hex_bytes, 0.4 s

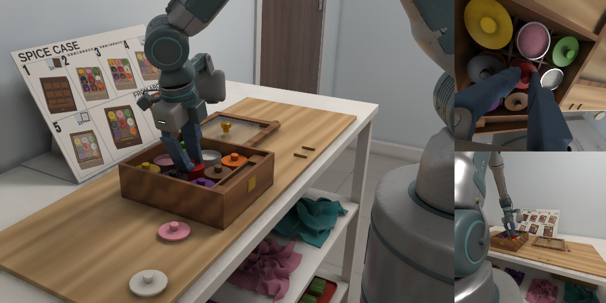R -68 393 853, 13 97 22, 49 -26 83, 19. Base. Camera 1270, 0 41 91, 100 0 0

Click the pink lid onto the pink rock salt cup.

76E75D580800800800C01800800800
